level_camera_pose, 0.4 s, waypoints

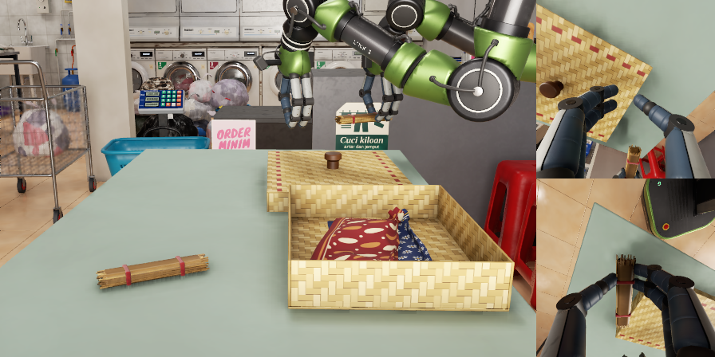R 241 186 1274, 0 100 0, 49 0 -87, 17, tips 0 -18 144, 12 18 146, -12 14 147. L 50 180 1169, 0 100 0, -36 0 93, 21, tips 0 19 145, 12 -18 147, -12 -19 147. Base. Camera 1088, 0 25 97, 100 1 0
R560546569500600500549500413017t500500500i500500500m500500500 L512545542500600500464500593021t500500500i500500500m500500500 B500500500

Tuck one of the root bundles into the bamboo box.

R561546569500600500549500413002t500513495i500489496m500485494 L513545543500600500464500593021i500501500m500501500 B476527511
